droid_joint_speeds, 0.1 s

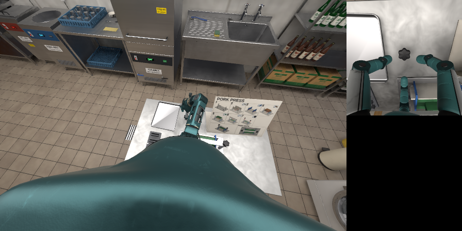R joints 10 25 72 37 -81 111, 549 -17 91, -1 -1 -100, -53 -85 1, 64, tips 0 -40 152, 35 20 152, -35 20 153. Torso joints 838. Base. Camera 95 11 865, 47 8 -88, 17 -99 0

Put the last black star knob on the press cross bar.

[-0.02, 0.06, -0.38, 0.04, 0.26, -0.19, 0.57, 0.000, 0.000, 0.000, 0.000, 0.000, 0.000, 0.000, 0.000, 0.000, 0.000, 0.000, 0.000, 0.00]
